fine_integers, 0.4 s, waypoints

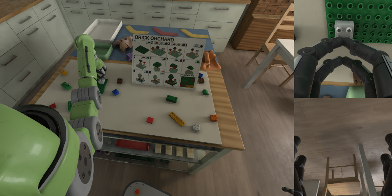R 308 -526 824, 3 -21 -98, 99 12 0, 126, tips 18 -74 147, 18 74 147, -18 74 147, -18 -74 147. L 602 564 924, 20 6 -98, -32 95 0, 0, tips 18 5 146, 18 -5 147, -18 -6 146, -18 5 146. Base. Head 23 51. Camera 105 32 1515, 57 24 -78, 38 -92 0
30776,-52604,82430,19704,22303,-2077,12610,1842,-7385,14667,1842,7369,14672,-1842,7369,14672,-1842,-7369,14672,60168,56412,92400,-4826,28971,453,0,1834,521,14633,1842,-548,14650,-1842,-553,14615,-1842,523,14620,0,0,0,3934,8964

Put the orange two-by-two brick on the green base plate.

30597,-52712,82425,19706,22302,-2058,12610,1842,-7381,14669,1842,7362,14675,-1842,7362,14675,-1842,-7362,14675,59901,48757,95001,-4699,28958,442,4046,1831,2934,14651,1842,-3017,14629,-1842,-2997,14622,-1842,2968,14628,-18,-12,3,3934,8965
